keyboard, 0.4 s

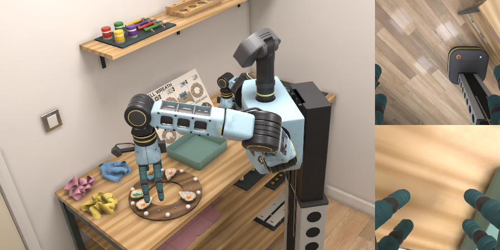R 94 1138 1861, 0 100 -1, -42 -1 -91, 55, tips 19 -36 131, 19 35 131, -19 36 131, -19 -36 131. L -168 717 887, 0 100 0, -9 0 100, 112, tips 19 66 131, 19 -66 131, -19 -66 131, -19 66 131. Base. Camera 1242, -5 53 85, 99 10 0

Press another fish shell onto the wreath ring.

R> d70 w65 e5
